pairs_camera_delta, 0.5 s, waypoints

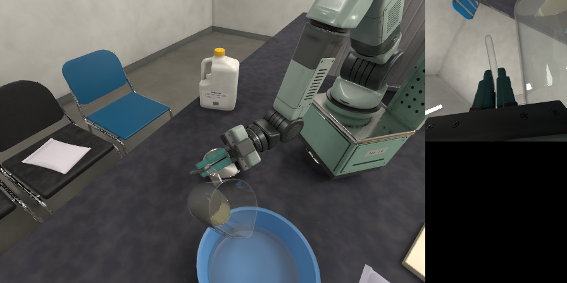R -20 61 483, -86 47 -19, 48 88 4, 9. Camera 651, 0 -73 -69

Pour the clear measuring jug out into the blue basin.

position x=+13 y=+3 z=-13 rotation rx=+6.8 ry=-4.4 rz=+3.9 grip=-9
